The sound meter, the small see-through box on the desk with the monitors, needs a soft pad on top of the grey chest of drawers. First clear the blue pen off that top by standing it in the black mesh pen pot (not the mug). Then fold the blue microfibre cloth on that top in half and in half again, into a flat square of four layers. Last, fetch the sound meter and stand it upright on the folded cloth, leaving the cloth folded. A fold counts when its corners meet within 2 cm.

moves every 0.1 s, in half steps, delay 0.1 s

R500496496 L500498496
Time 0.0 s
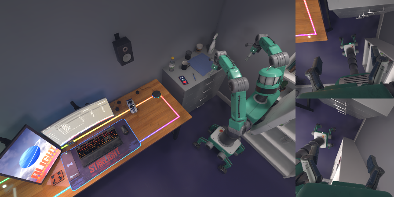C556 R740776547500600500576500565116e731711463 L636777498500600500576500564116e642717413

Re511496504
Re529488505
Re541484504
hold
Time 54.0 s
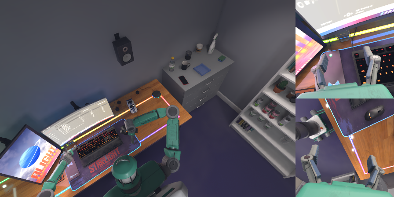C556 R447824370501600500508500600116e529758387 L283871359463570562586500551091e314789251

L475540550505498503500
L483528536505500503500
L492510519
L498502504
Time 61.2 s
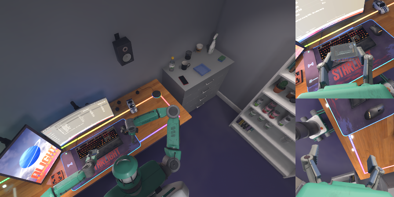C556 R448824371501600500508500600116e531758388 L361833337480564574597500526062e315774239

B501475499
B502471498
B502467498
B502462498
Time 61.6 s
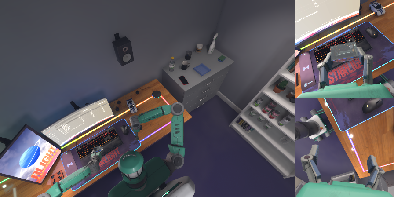C556 R456824377501600500508500600116e540759394 L369833343481564574597500525062e323774247

B502458498
B502454497
B503450497
B503446497
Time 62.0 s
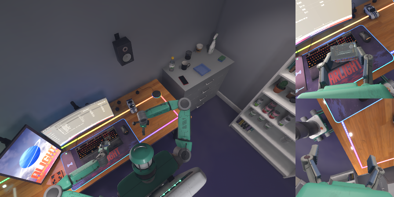C556 R470824387501600500509500600116e554758404 L383833354481564574597500525062e336774258

B503443497
B503439496
B503436496
B503433496
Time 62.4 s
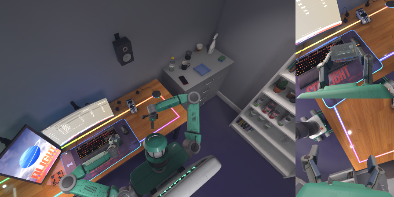C556 R490824402501600500510500599116e574758417 L402833369482564574597500524062e354774273

B504431496
B504429496
B504427496
B504425496
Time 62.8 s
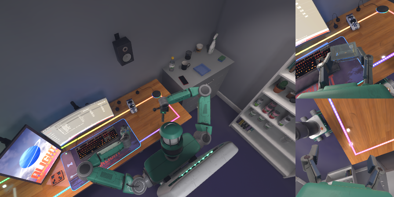C556 R518824421501600500511500599116e598758433 L429833390483564575597500523062e377774291

B504423496
B504421496
B504421495
B504421495
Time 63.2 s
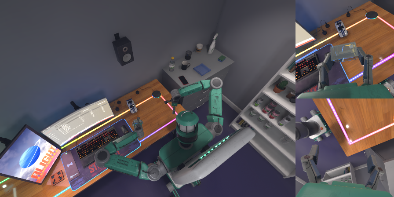C556 R545824439501600500512500599116e625758450 L456833409484564575598500522062e403774311

B504421495
B504420496
B504421496
B504421496
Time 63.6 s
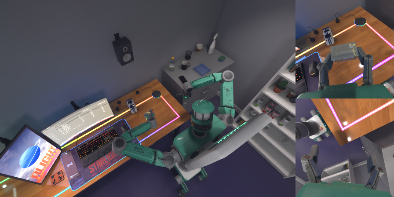C556 R573824458501600500514500599116e653758468 L484833429484564575598500520062e429774332

B504423495
B504424495
B504426496
B504427496
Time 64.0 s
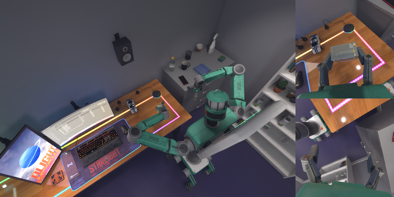C556 R602824476500600500515500599116e681758485 L512833448485564575598500519062e456774351

B503429496
B503432496
B504435496
B504438496
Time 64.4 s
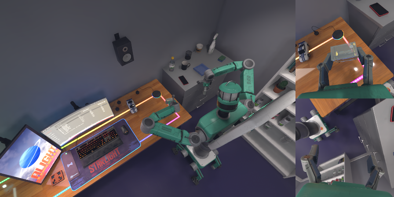C556 R627824492500600500516500599116e707758500 L538833465486564575598500518062e480774369

B503441497
B503444497
B503448497
B502451497
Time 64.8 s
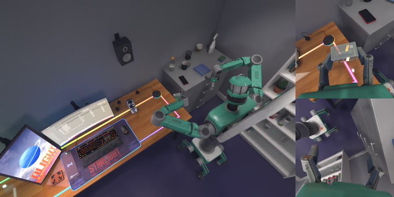C556 R649824505500600500517500599116e729758513 L559833479487564575599500517062e501774384

B502455498
B502460498
B502465498
L497498496 B502469498
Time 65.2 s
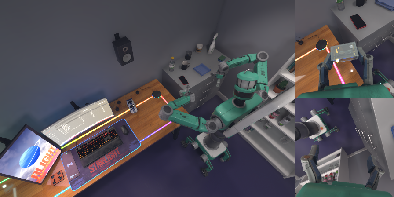C556 R665824515500600500518500598116e746758522 L575833489487564575599500516062e517775395

B502473498
B501478499
B500483499
B500488499
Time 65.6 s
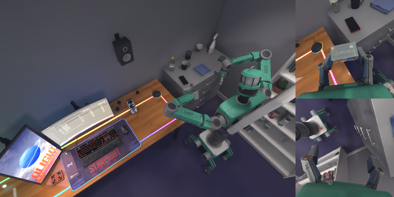C556 R674824520500600500518500598116e756758528 L584833495488564576599500516062e526775402

B501493499
B502496500
B506492500
B514481500
